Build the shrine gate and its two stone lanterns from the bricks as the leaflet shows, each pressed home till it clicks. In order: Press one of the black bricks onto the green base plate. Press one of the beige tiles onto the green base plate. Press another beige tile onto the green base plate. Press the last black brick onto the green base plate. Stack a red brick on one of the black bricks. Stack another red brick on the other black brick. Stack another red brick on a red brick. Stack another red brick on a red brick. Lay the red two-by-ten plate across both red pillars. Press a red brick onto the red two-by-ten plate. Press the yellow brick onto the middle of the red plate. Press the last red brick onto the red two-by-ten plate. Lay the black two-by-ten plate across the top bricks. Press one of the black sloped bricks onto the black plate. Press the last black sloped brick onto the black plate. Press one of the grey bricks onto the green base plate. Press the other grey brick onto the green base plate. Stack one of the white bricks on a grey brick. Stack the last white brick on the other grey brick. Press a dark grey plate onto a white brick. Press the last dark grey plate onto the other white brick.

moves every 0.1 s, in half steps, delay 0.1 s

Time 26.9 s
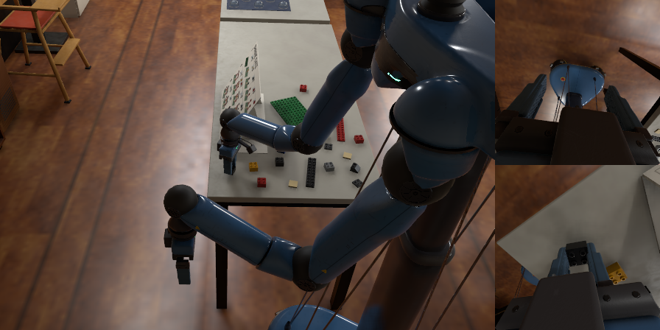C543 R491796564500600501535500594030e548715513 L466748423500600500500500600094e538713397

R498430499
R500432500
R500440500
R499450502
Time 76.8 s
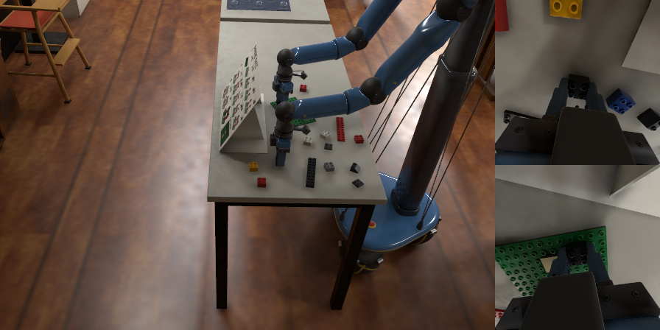C543 R545799673500600500461500592030e620728696 L539800580500600500497500600030e616725593

hold
hold
R502510501
R502504501
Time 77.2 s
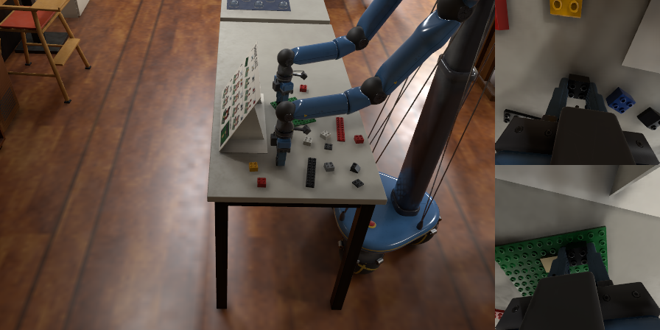C543 R545799673500600500461500592030e620728696 L539800580500600500497500600030e616725593

R500500500
R500498500498500499516
hold
R502498501500500500500
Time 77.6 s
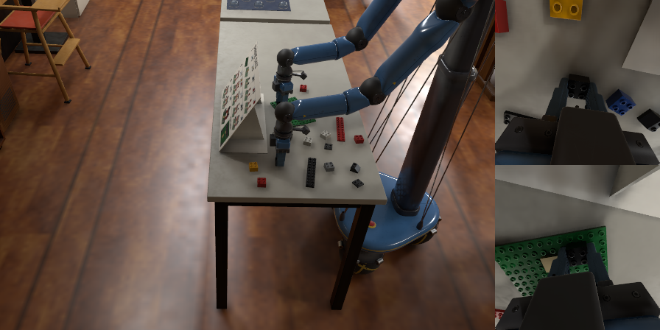C543 R545799673500600500461500592030e621728696 L538800580500600500497500600030e616725593

hold
R501500498
hold
hold
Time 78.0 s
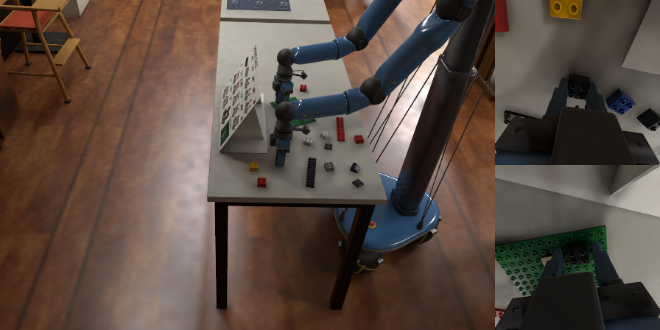C543 R545799672500600500461500592046e621728696 L539800580500600500497500600030e616725593

hold
R500484500
R502468501
R501454511
R499444526499498502506
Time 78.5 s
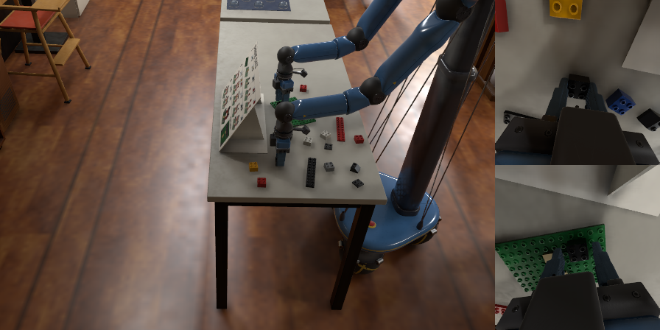C543 R545795673500600500461500592046e621728696 L539800580500600500497500600030e616725593

R496448550499492504500
R492462570498490506500
R486476580496488507500
R479486585496488507500
